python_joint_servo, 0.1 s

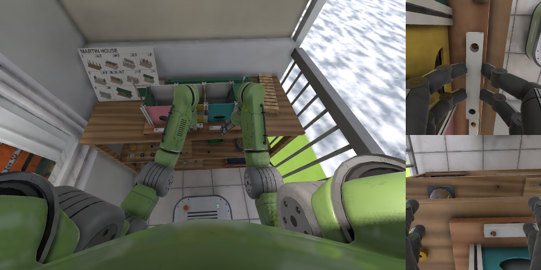R joints 0 -24 84 56 114 155 24, 467 -199 72, 0 0 -100, 0 100 0, 126, tips 19 -74 147, 18 74 146, -18 74 146, -18 -74 147. L joints -22 -8 65 61 122 140 147, 517 35 70, 17 -1 -99, -99 0 -17, 13, tips 19 15 146, 18 -14 146, -18 -15 146, -18 14 146. Torso joints 626. Base. Camera 100 -4 676, 50 -3 -86, -5 -100 0
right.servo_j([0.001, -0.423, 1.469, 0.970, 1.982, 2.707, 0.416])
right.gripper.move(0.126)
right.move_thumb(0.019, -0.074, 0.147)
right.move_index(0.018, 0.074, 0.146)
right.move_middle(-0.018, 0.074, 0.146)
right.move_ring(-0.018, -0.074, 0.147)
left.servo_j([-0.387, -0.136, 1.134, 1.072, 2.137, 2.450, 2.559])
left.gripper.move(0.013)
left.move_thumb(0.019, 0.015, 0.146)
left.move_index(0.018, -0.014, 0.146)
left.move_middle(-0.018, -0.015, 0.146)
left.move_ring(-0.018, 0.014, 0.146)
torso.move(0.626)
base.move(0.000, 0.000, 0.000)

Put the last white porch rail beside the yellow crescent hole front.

right.move_index(0.018, 0.074, 0.147)
right.move_middle(-0.018, 0.073, 0.147)
right.move_ring(-0.018, -0.074, 0.146)
left.servo_j([-0.387, -0.135, 1.123, 1.077, 2.144, 2.442, 2.566])
left.gripper.move(0.000)
left.move_thumb(0.019, 0.005, 0.142)
left.move_index(0.018, -0.002, 0.141)
left.move_middle(-0.018, -0.002, 0.140)
left.move_ring(-0.018, 0.000, 0.140)
